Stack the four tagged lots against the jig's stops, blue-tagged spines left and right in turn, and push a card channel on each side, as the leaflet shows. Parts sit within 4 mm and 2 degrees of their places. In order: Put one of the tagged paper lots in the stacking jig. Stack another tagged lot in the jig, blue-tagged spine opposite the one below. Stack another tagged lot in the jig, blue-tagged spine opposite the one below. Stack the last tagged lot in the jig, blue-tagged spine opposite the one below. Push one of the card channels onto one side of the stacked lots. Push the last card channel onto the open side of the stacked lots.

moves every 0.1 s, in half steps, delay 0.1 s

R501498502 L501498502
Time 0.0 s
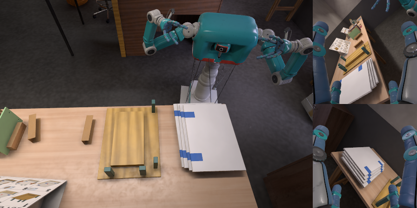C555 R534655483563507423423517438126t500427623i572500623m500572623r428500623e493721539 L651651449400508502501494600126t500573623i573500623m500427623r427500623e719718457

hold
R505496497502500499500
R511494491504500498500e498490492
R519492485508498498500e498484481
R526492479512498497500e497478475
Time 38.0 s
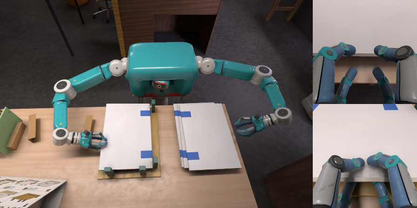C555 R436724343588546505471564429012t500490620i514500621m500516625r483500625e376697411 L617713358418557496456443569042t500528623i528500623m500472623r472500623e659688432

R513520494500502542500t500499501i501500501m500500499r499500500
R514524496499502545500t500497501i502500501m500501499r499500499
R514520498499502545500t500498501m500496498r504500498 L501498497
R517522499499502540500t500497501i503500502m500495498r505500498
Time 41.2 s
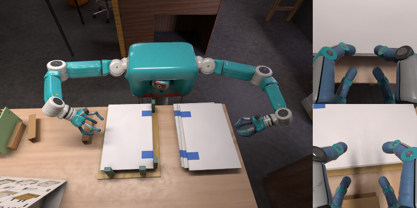C555 R428698354571570492444549433073t500457623i543500623m500543623r456500623e371674427 L617713358418557496456442569042t500528623i528500623m500472623r472500623e659688432

R493416479494524478500
R493414479496524478500
R493414479495524476500
R493416479494524477500
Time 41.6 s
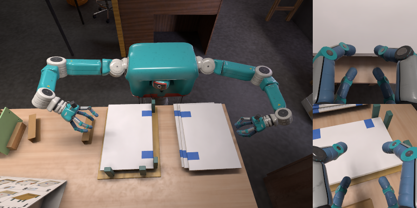C555 R427680349579557476441557442073t500457623i543500623m500543623r456500623e371670429 L617713358418557496456442569042t500528623i528500623m500472623r472500623e659688432

R495422480494524478500
R495434485496520482500
R497450488496514486500
R497472495
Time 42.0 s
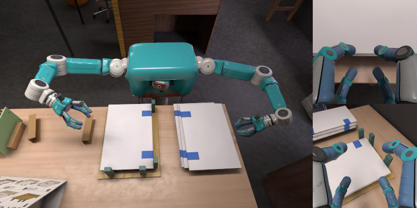C555 R425664344581543461442564450073t500457623i543500623m500543623r456500623e371668431 L617713358418557496456442569042t500528623i528500623m500472623r472500623e659688432

R499490498499502498500
R500496500
hold
hold
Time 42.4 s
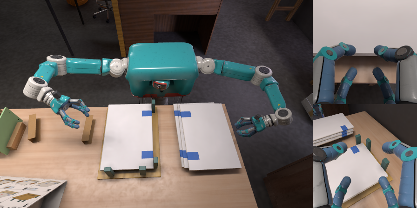C555 R425660343581540458442565451073t500457623i543500623m500543623r456500623e371668430 L617713358418557496456442569042t500528623i528500623m500472623r472500623e659688432

hold
hold
R500498500
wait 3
L496514502
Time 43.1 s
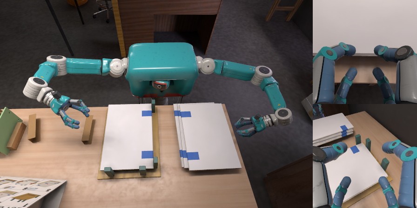C555 R425660342581540458442565451073t500457623i543500623m500543623r456500623e371668430 L617713358418557496456442569042t500528623i528500623m500472623r472500623e659688432

L493532503502502499500
L486540502
L478534501
L472520502
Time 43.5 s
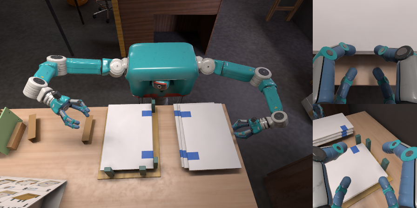C555 R425660342581540458442565451073t500457623i543500623m500543623r456500623e371668430 L614720358418558497457442569042t500528623i528500623m500472623r472500623e659690432

L468506502
L465498501
L467494500
L480486500
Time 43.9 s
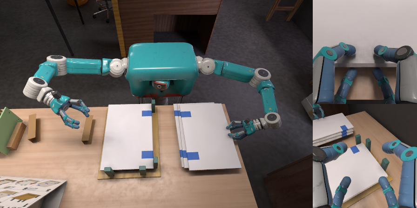C555 R425660342581540458442565451073t500457623i543500623m500543623r456500623e371668430 L607723357418558497456442569042t500528623i528500623m500472623r472500623e658692431

L494478501
L501474502
L501474502
R499498503 L501482502
